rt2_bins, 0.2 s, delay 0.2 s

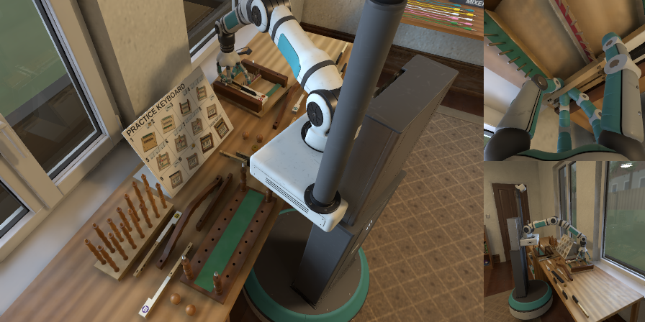R 706 -205 75, -5 -1 -100, -15 99 0, 11, tips 0 -15 146, 89 -29 145, 9 11 146, -6 9 146, -89 -29 145. Base. Camera -220 653 1017, 44 -45 -77, -71 -70 0

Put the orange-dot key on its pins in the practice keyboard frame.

0 128 128 128 128 128 128 231 128 128 128 128 128 128 128 129 129 128 129 128 128 128 128 128 128 128
